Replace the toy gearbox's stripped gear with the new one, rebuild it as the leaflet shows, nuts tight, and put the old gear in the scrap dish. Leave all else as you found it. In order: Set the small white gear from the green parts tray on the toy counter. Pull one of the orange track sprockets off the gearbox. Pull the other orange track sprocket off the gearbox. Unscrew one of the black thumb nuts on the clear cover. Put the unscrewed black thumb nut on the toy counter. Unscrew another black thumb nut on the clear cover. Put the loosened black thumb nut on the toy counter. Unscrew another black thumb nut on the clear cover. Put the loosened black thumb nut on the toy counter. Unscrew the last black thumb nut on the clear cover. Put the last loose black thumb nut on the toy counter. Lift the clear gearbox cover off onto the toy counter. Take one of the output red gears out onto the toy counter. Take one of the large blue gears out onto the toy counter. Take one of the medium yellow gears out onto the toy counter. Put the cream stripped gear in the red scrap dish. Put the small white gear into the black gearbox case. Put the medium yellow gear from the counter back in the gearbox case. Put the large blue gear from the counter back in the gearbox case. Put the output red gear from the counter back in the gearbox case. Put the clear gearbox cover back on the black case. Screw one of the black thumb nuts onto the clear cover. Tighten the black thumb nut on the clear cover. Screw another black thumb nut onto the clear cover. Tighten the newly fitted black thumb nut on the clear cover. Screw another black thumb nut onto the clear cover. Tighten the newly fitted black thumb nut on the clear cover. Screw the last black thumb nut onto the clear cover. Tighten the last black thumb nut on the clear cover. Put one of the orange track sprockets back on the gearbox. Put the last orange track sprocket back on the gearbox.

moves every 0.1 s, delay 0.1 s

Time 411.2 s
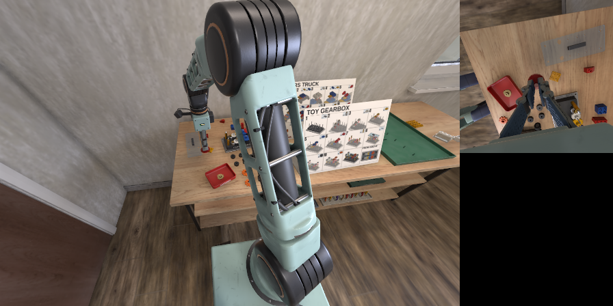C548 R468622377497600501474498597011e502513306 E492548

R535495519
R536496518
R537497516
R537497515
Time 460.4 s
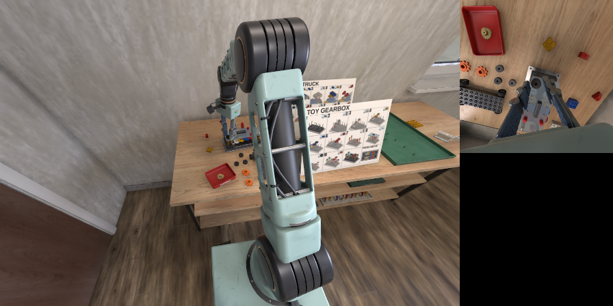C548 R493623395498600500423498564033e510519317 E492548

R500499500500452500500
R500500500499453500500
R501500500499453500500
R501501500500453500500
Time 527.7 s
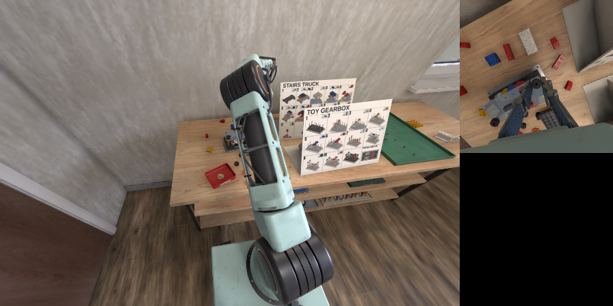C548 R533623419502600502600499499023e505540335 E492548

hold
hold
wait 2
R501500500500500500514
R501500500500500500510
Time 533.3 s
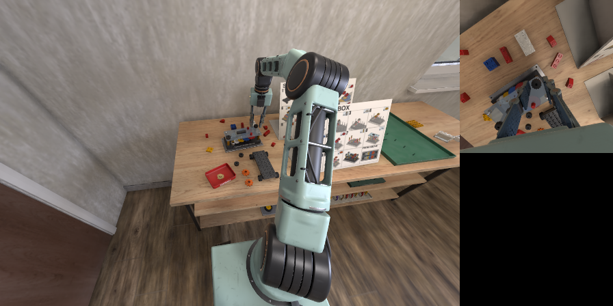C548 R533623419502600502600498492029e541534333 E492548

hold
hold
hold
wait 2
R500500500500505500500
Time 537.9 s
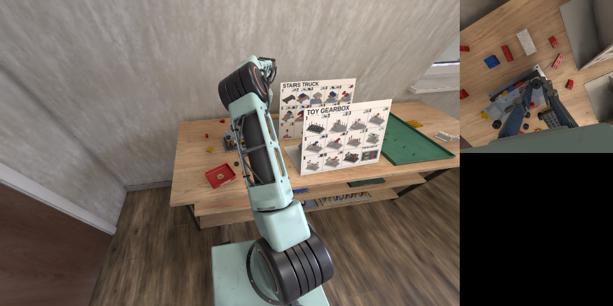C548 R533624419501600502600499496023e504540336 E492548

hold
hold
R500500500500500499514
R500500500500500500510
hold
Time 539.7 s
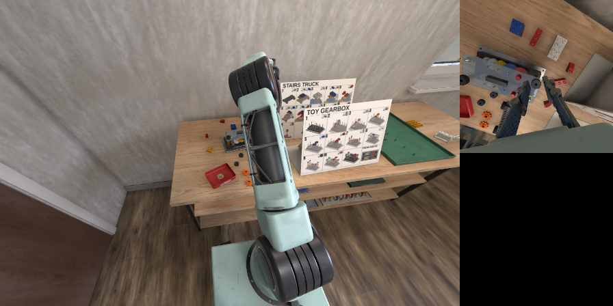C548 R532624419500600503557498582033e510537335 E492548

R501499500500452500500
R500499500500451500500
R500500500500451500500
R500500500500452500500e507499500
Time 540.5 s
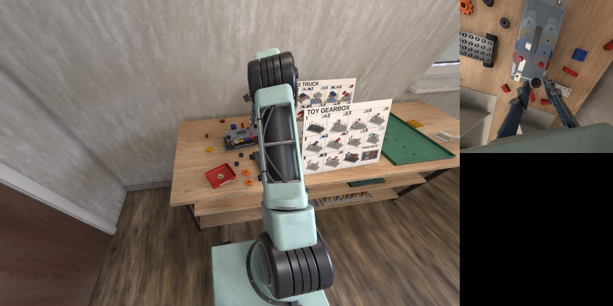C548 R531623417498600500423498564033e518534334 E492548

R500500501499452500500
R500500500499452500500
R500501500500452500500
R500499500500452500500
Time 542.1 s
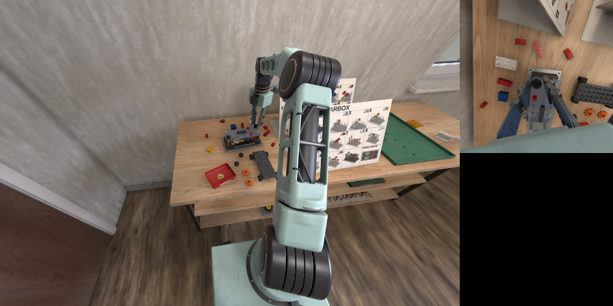C548 R534623418503600500567498426033e537533332 E492548

R500500500500460501500
R500500500500468501500
R500500501500477500500
R500500500500485500500
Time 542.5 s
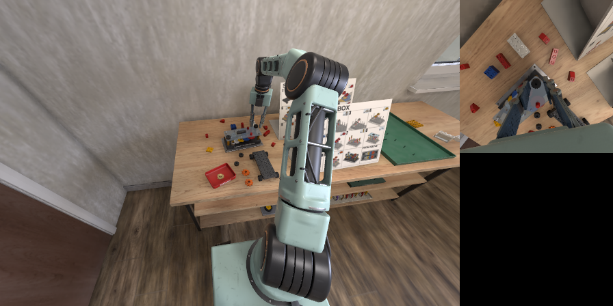C548 R533623419502600501598498478033e541534333 E492548

R500500500500493500500
hold
hold
hold
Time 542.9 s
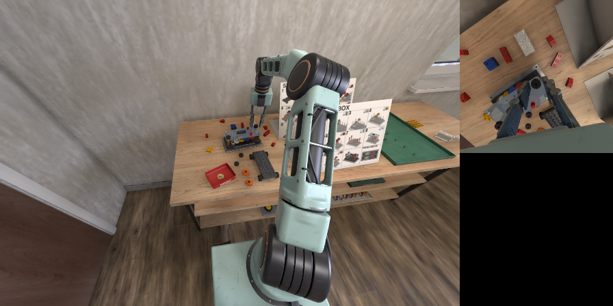C548 R533623419502600501600498492033e542535333 E492548

R500500500501500500477
hold
R500500500500500500500
hold
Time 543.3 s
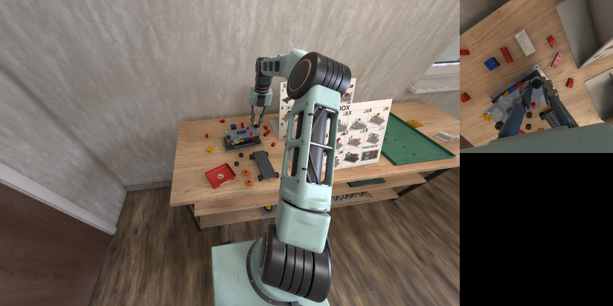C548 R533623419502600502600498492024e542534332 E492548

hold
hold
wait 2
R500500500500504500500
R500500500500510500500
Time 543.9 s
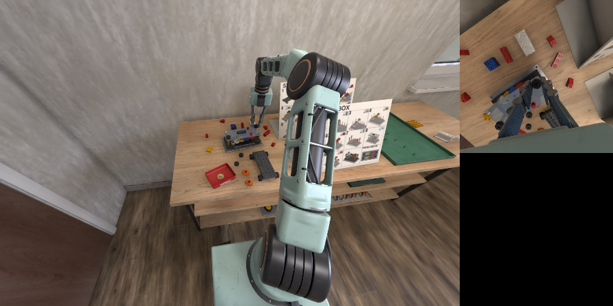C548 R533623419502600502600498492023e542535333 E492548

R500500500500518500500
R500500500500525500500e491497500
R500500500500534500500
R500500500500540500500
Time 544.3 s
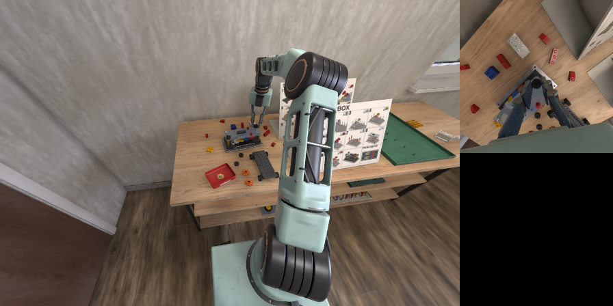C548 R533623419502600501594498467023e539534333 E492548

R500500500500543500500
R500500500500546500500
R500500500500546500500
R500500500500546500500
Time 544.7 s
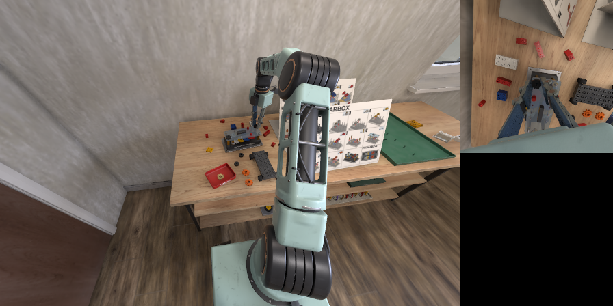C548 R534623418502600500556498417023e535533333 E492548

R500500500500546500500
R500500500500546500500
R500500501500546500500
R500500501500546500500
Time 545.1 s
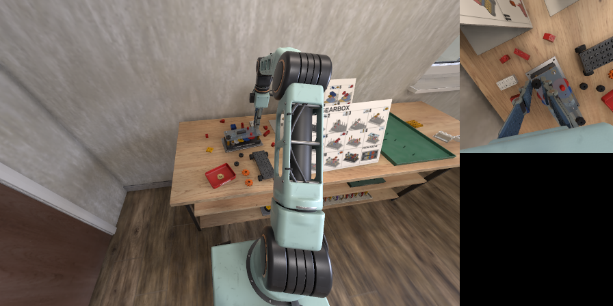C548 R533623417501600498490498401023e531532333 E492548

R500500501500545500500
R500500501500543500500
R500500501500537500500
R500500501500530500500
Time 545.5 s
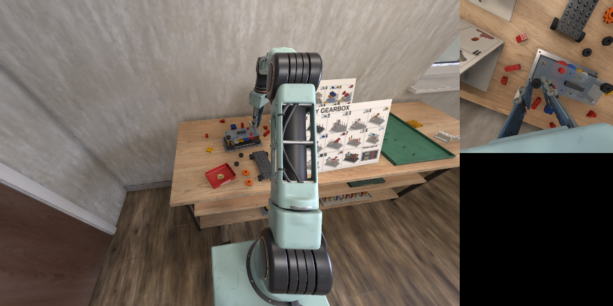C548 R533623416500600498430498428024e528533333 E492548

R501500501500521500500
R501500501500514500500
hold
R501500500500503499500
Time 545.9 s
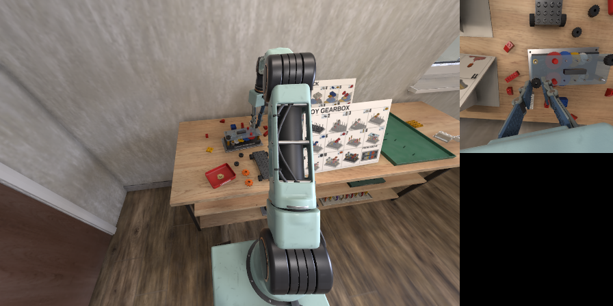C548 R532623417499600498411498455024e526533333 E492548

hold
hold
hold
R501500500500503500500
R501500500500506500500
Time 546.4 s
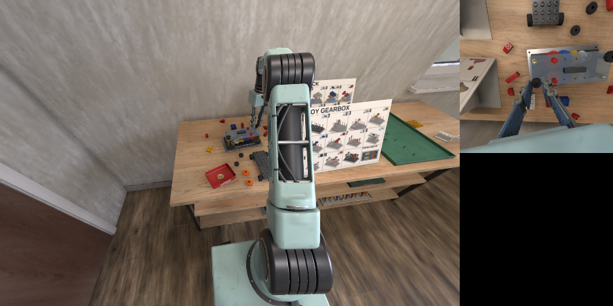C548 R532623417499600498410498457023e525533333 E492548

R501500500500509500500
R501500500500511500500
R500500501500512500500
R500499501500512499500
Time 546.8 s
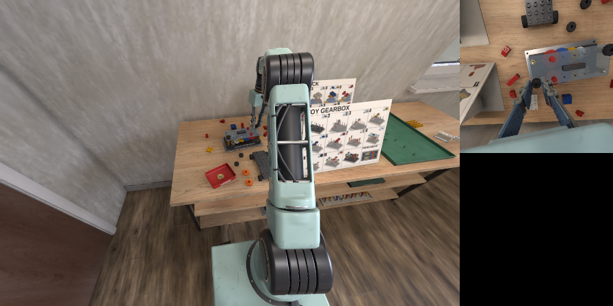C548 R532623417498600498406498467024e525533333 E492548

R501499501500510499500
R501499501500507500500
R501499501501504500500
hold
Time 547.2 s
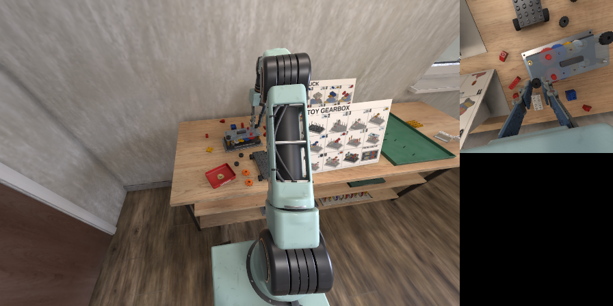C548 R532623417498600497402498480023e524534334 E492548

hold
hold
hold
R501499501500501500514
R501499501500501500510
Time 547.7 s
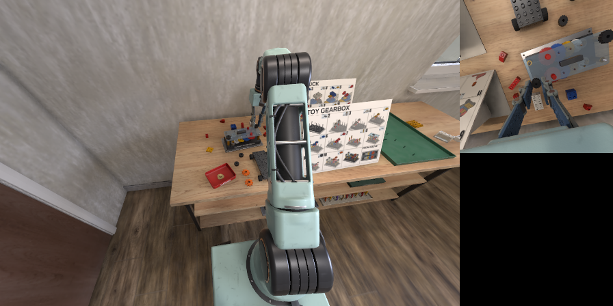C548 R532623417498600498402498481023e524533333 E492548

hold
hold
hold
hold
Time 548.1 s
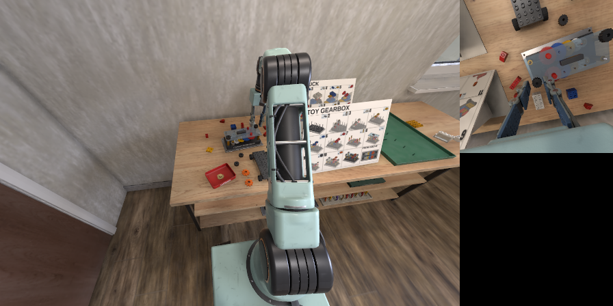C548 R532623417498600498402498482033e524533334 E492548

hold
R499498500500498500500
R499496499500496500500
R500492500500494500500
R501489500500491500500
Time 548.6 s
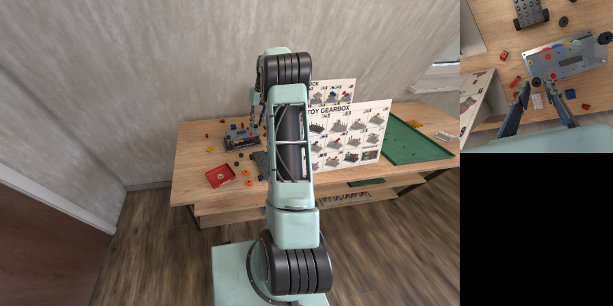C548 R532622417498600498402498478033e524533333 E492548

R500490500500488500500
R500492499500486500500
R499495498500484500500
R498498496500482500500
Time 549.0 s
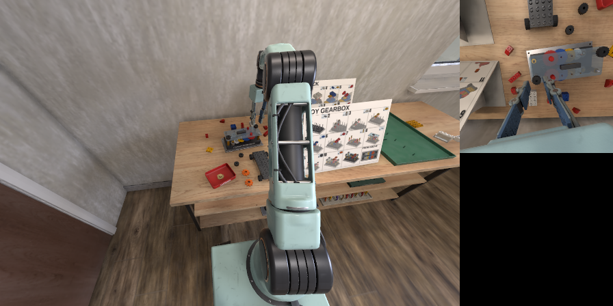C548 R532618416499600498408498460033e525532332 E492548

R497500493500482500500
R496500490500482500500
R495499487500483500500
R494499486500483500500
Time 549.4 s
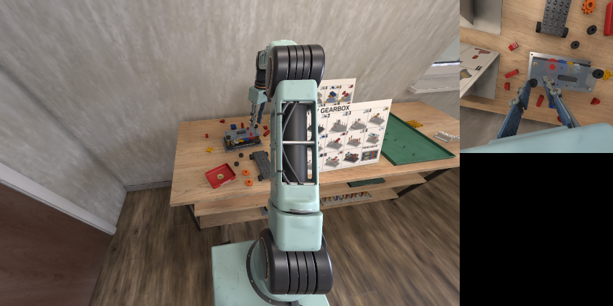C548 R531618413500600498423498436033e526529330 E492548

R492500485500482500500
R492500484500482500500
R491499483500482500500
R491499483500483500500
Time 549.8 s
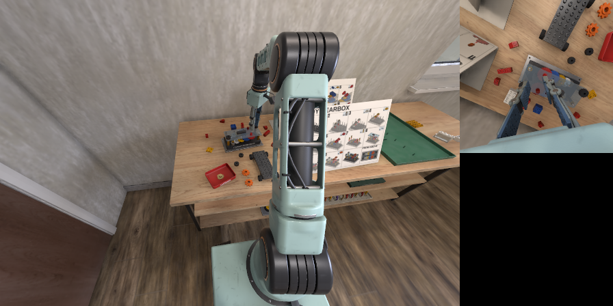C548 R528617406500600498443498418033e526523324 E492548

R490499482499483500500
R490499481499482500500
R489499480500482500500
R490500480500483500500
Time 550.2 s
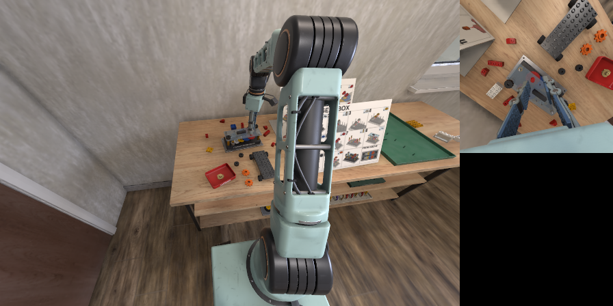C548 R524617398501600498468498405033e526518318 E492548

R490500481499483500500
R490502483499482500500
R489505483500482500500
R488509482500483500500
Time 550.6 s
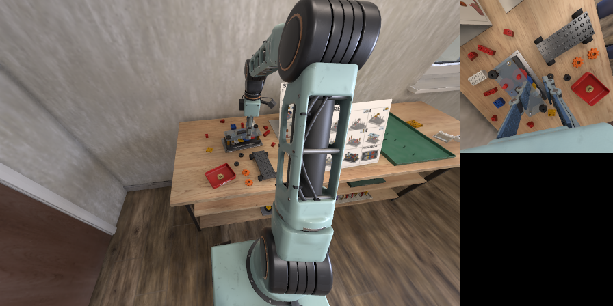C548 R519618390502600498495498400033e526513312 E492548

R487516481500483500500
R486524481499483500500
R488529485499487500500
R492532490500492500500
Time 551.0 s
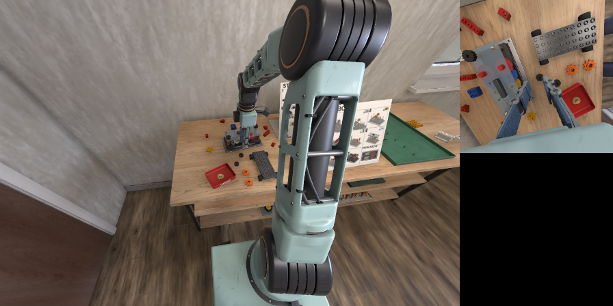C548 R513626382502600498521498402033e526512309 E492548

R496528495500496500500
R499522499e496506510
R500515500
R500510500
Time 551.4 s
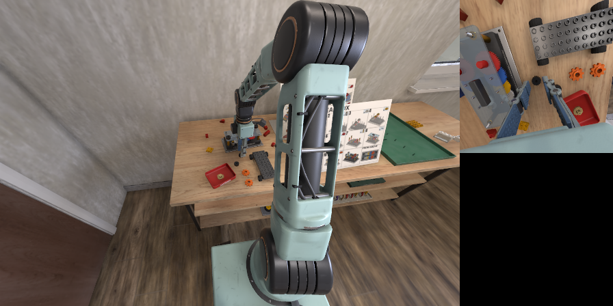C548 R512638381503600498526498403033e525515313 E492548

R501506500
R500503500
R500503500
R500505501
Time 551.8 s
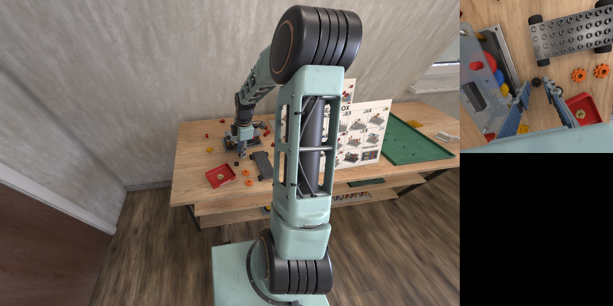C548 R512640381502600499526498403033e524516315 E492548

R500505501
hold
R500501500
hold
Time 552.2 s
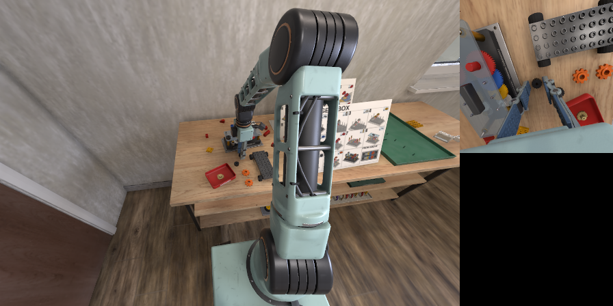C548 R512642381502600498526498403033e524516316 E492548

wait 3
R501500500
R501500499
hold
hold
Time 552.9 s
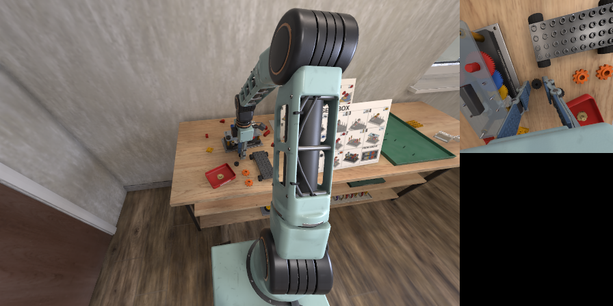C548 R512642381502600498526498403033e525516316 E492548

hold
R500500500500500500477
hold
hold
hold
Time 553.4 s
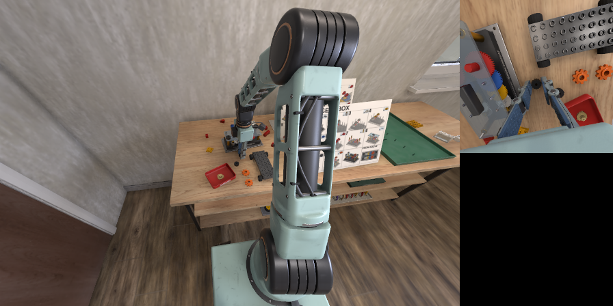C548 R512642381502600499526498403024e525516316 E492548

hold
hold
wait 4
R500496501
R501492501
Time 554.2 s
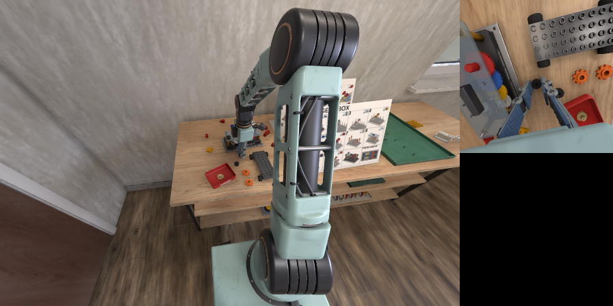C548 R512642381502600499526498403023e525516316 E492548

R501485501
R500479501
R501473501500497500500
R502469502500493500500
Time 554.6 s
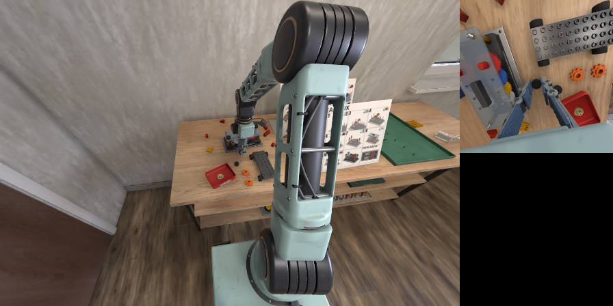C548 R512636381502600499526498403023e525514313 E492548

R506471504499489500500
R508476507499485500500
R509483508500483500500
R509486509500483500500
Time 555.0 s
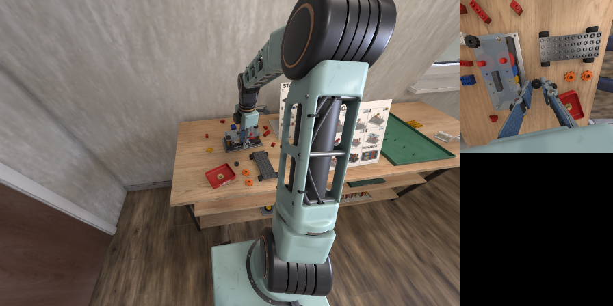C548 R515623383503600499541498409023e527511308 E492548

R509489510500483500500
R509493510500483500500
R509495509500483500500
R510496510500483500500
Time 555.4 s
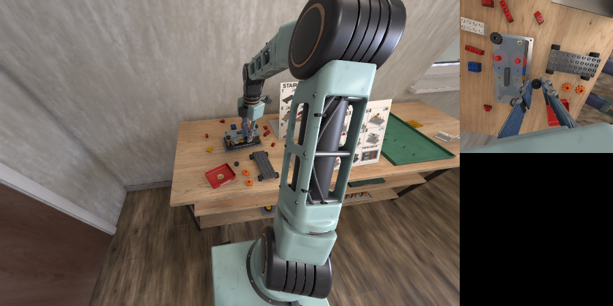C548 R519618387503600500564498423023e530512309 E492548

R511498511500483500500
R512498512501483500500
R513499513500483500500
R513499514500483500500
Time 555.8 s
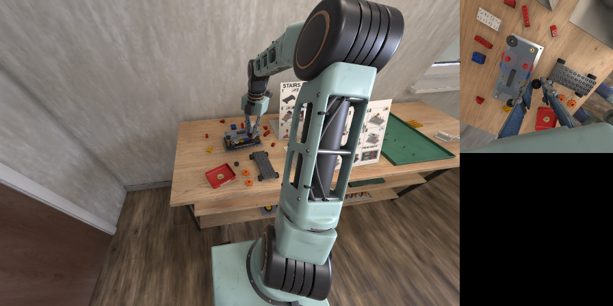C548 R524617393503600500582498442023e533514312 E492548

R514500516500483500500
R515499515501484500500
R515499516501484500500
R514499515500485500500
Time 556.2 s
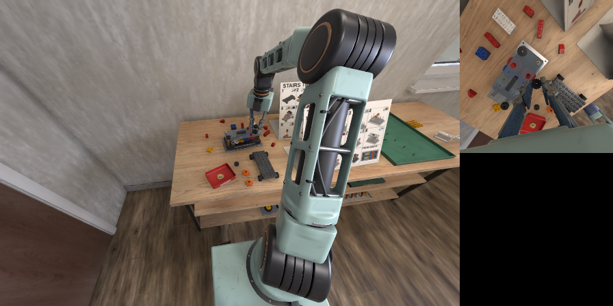C548 R530617399502600501594498465023e538518316 E492548

R512501513500487500500
R510500511501490500500
R507499508501493500500
R504500505500496500500
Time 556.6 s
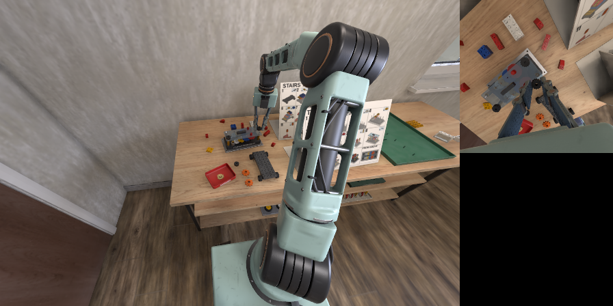C548 R535616405502600502599498485023e541522320 E492548

R502502502
R500503500
R500503499
R500505500
